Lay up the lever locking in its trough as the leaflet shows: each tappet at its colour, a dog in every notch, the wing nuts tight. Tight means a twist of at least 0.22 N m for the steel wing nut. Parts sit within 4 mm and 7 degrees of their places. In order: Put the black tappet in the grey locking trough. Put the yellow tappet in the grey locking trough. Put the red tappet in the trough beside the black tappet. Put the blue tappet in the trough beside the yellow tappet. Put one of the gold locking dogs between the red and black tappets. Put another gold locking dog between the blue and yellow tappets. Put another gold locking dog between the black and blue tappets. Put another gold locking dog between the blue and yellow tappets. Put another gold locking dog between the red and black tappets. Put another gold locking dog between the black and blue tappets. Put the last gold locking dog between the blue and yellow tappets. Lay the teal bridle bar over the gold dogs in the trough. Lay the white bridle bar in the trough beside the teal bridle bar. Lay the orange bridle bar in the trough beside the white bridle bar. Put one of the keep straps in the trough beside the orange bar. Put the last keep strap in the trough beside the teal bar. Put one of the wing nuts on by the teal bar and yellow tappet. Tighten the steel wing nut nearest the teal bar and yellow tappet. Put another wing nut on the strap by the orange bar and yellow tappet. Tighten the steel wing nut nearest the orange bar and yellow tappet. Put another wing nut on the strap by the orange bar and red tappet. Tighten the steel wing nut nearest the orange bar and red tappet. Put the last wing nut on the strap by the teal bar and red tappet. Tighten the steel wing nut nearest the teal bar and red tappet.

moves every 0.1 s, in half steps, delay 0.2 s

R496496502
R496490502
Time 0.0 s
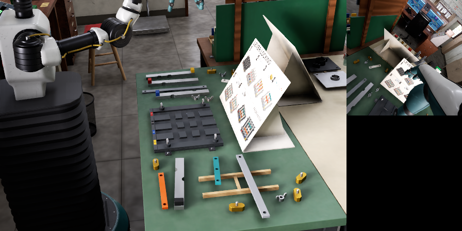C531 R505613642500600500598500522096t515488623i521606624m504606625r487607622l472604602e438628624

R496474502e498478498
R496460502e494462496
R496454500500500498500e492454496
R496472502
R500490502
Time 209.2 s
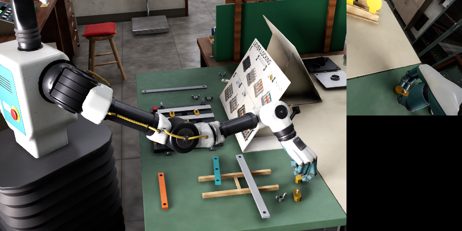C531 R592714509500600500572500431015t515531624i524561625m506561625r490541558l478540553e495668505

R463452490
R442434486
R426422482
R427424483r500501499
R452450489
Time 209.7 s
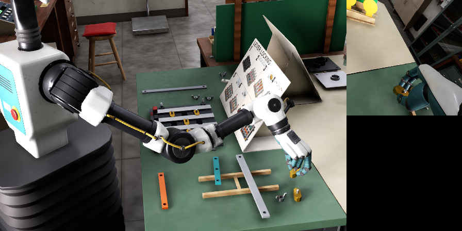C531 R585705507501600500572500431015t515531624i524561625m506561625r490542556l478541551e492673499

hold
hold
hold
hold
hold
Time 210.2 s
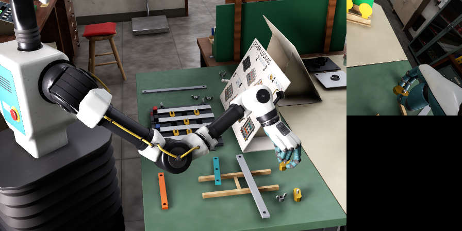C531 R577698506500600500572500431015t515531624i524561625m506561625r490543556l478541551e489677492

B498500502
B489500512
B474499529
B458498546
B447497557
B442497561
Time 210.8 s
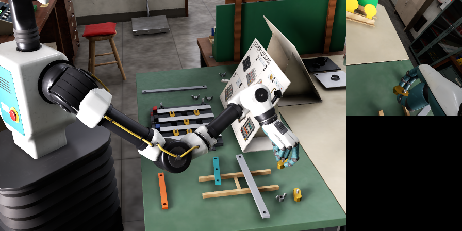C531 R575699510500600500575500433015t515531624i524561625m506561625r490543556l478541551e487677492

B445497558
Rt501516495i498492498m500491496 B453498550
B468499536
B485500518
hold
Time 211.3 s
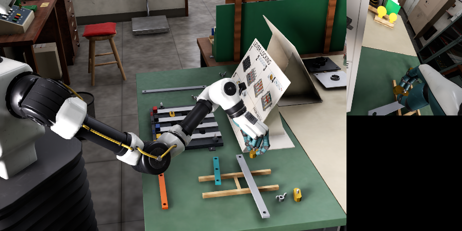C531 R555697524500600501586500450015t515531624i524561625m506561625r490543556l478541551e473677491

hold
hold
hold
hold
hold
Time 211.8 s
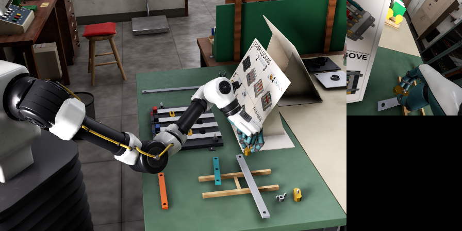C531 R553698528500600500588500452015t515531624i523561625m507561625r490543556l478541551e471677491

hold
hold
hold
hold
R484496522502494499500
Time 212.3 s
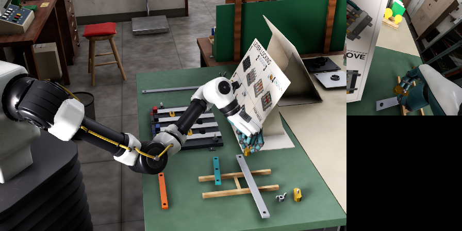C531 R552698527500600500588500452015t515531624i523561625m507561625r490543556l478541551e471677491

R470498548502488499500
R452502579503480497500
R445502595504476499500
R442502604504472499500
R440500605506472498500
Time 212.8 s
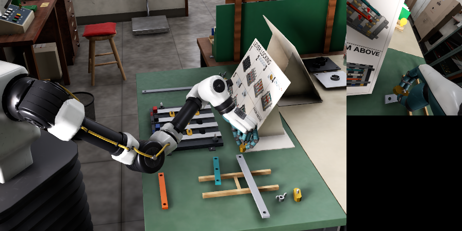C531 R548698535501600501591500458015t515531624i523561625m507561625r490543556l478541551e467679496

R439498604506472498500
R437498605506474498500
R439496604504474499500
R439498604506472500500
R438496602506472500500
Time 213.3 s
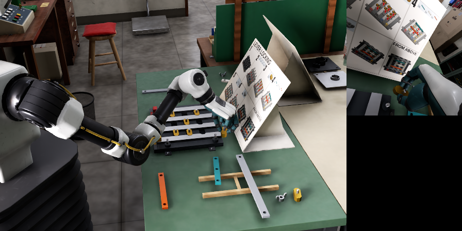C531 R534699561501600505598500480015t515531624i523561625m507561625r490543556l478541551e456681510

R438498602507474499500
R439506601507474499500
R444516594506474500500
R460528567503482500500
R476532537503490500500
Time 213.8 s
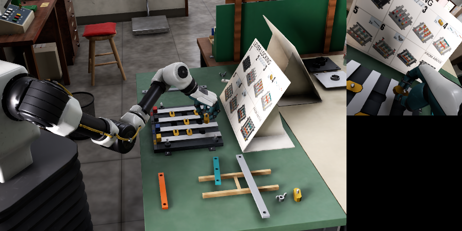C531 R520700586500600510600500502015t515531624i523561625m507561625r490543556l478541551e445678523

R491524514
R494510502
R497500500
hold
hold
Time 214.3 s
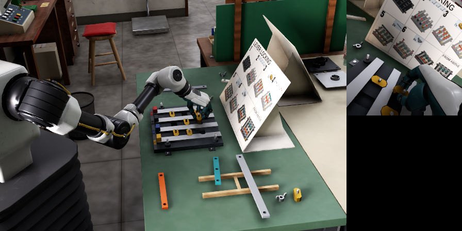C531 R514707596498599511599500511015t515531624i523561625m507561625r490543556l478541551e441677526

hold
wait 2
R497494497500500497500
R500490494500498494500t500516495i499493498m499490496
R500492494
R500498497500498497500
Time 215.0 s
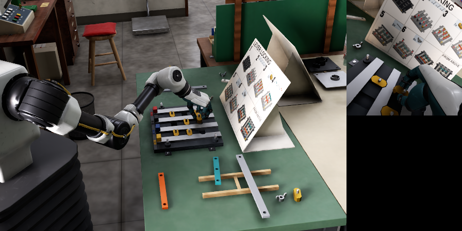C531 R514707595500599512599499512015t515531624i523561625m507561625r490543556l478541551e440678526

R499506498
R499508498
R497504497
R498500494
R496500493
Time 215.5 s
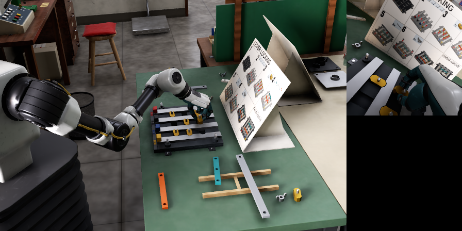C531 R515708595501599512599498512015t514531624i523561625m506561625r490543556l478541551e440679525

R498500494497500500500
R499502498494500500500
R498504501490500498500
R497506503489500499500
R495506504489500499500
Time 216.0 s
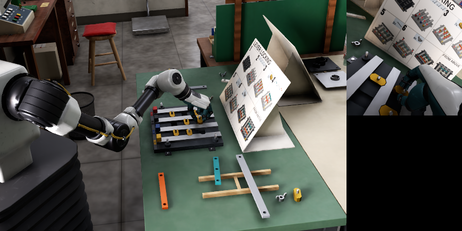C531 R515709595501600510599498513015t515531624i523561626m506561625r490543556l478541551e440679525

R497506503490500498500
R497504503492500497500
R497502503494500500500
R497502500
hold
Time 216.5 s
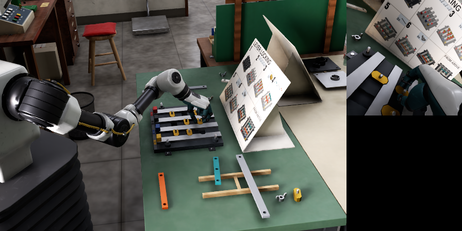C531 R515712595502600501599498513015t515531624i523561626m506561625r490543556l478541551e440676528

hold
Rt500508498i500496499m500495498
Rt499500500i500499500m500499500
R497498500t500498500i500502500m500502500
R497496500t500496500i499504500m500504500
R497494500t500494500i500508500m500508500r500499502l500499501
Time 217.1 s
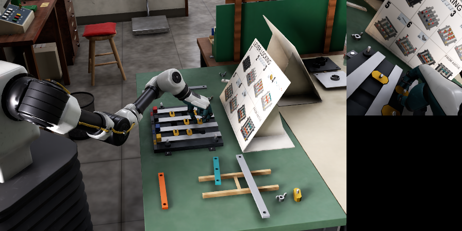C531 R515712595502600501599498513016t515531624i523562626m506561626r490543556l478541551e441675528

R497488500t500493500i500506500m500507500r500498506l500499504
R497478500m500504500r500499505l500499503
R499464498t501500500r500499503l501499505
R504438486r500500502
R516418470499502498500r500500502l500500503
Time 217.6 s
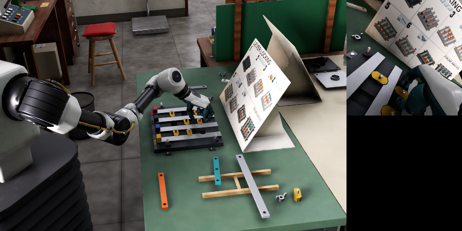C531 R515709595502600501599498513032t514523624i523569626m506569626r490541561l478540554e441675529

R539426435500504500500t500501500r500500502l500500502
R560452405500506500500r500500502l500500502
R572480384498508501500r500500502
R576490383498508501500r500500502
R576494383498508501500r500500502
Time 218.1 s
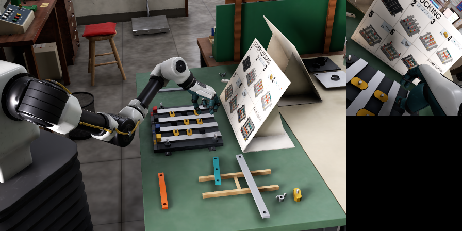C531 R522696585502600501599498511030t515525624i523569626m506569626r490541563l478540558e446676524

R575494385500508500500l501499501
R575494385500508500500
R575494385500508500500
R575494382500508500500
R572496382500508500500
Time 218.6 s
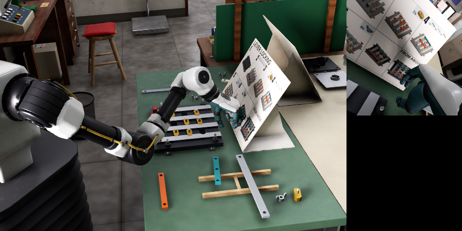C531 R540696557501600500600499504030t515525624i523569626m506569626r490541566l479539560e462680504

R572496382500508500500
R572496382500508500500
R575496382500508500500
R575496382500508500500
R573496383500508500500
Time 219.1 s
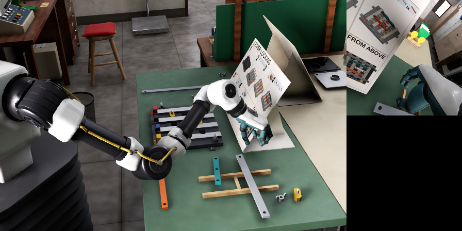C531 R559695528501600500600499498030t515525624i523569626m506569626r490541566l479539560e475675480

R572500384500506500500
R572510384500506500500
R566524393500508500500
R545536427
R522542462
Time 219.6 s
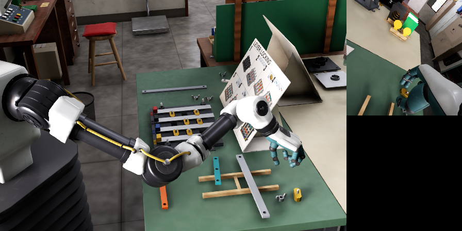C531 R578697500500600500600500492030t515525624i523569626m506569626r490541566l479539560e483663462

R504532489
R496514498
hold
R496496501
hold
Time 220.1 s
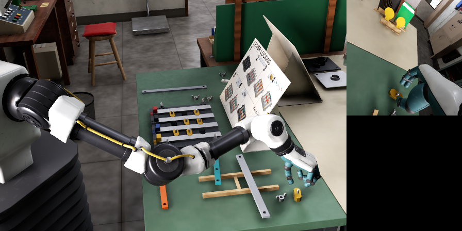C531 R584705490499600500599501489030t515525624i523569626m506569626r490541566l479539560e484662462

hold
hold
R496506498
R496520498499502498500
R495534497
R496540495500502500500
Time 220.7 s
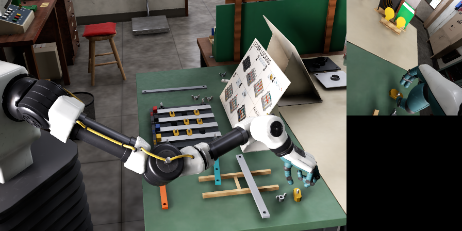C531 R584706490500600500599500489030t515525624i523569626m506569626r490541566l479539560e484663462

R496534495
R497522497500502500500
R497510500
R494504500
R496500498
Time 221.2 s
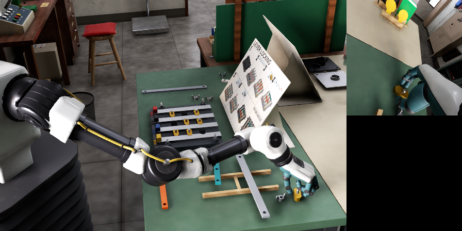C531 R584714490500600500599500488030t515525624i523569626m506569626r490541566l479539560e482665465

hold
hold
hold
Rt500504500i501494500m500494500
hold
Ri500494500m500494500
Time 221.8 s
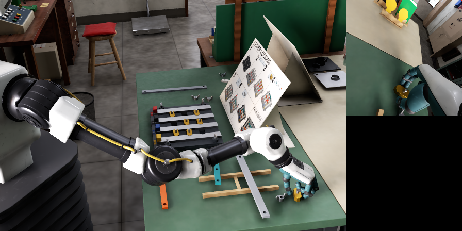C531 R584715490500600500599500487029t515525624i523569626m506569626r490541566l479539560e482666466

Rt500504500i500493499m500494499
Ri500494500m500494500
Rt500501500i500496500m500497500
Rt500506499i499498499m500498499l500500499
Rt501513496i498495497m500496497r500500497l500500497
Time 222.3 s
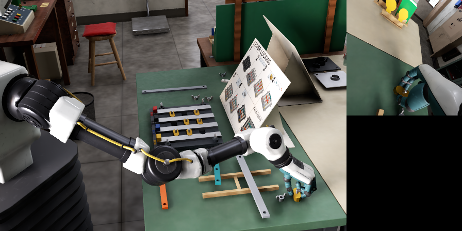C531 R584715490500600500599500487017t515528625i524560626m506561626r490541566l479539560e482666466

Rt502518494i498493497m499493496l501500497
hold
Rt502516495i499491497m499491497r500500497l501501497
Ri499490497
Rr500500497
Rt501516495r500500497l500500498
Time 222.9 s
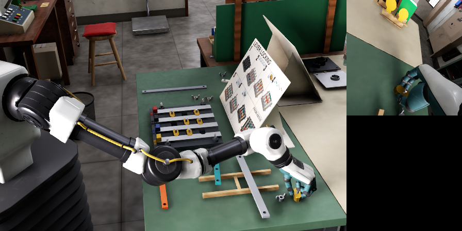C531 R584715490500600500599500487015t515531624i523561625m506561625r490541563l480539557e482666466

R496492498
R494486500r499501497l500500498
R493462504
R486426512
R469410535502496499500r500501499l500501499
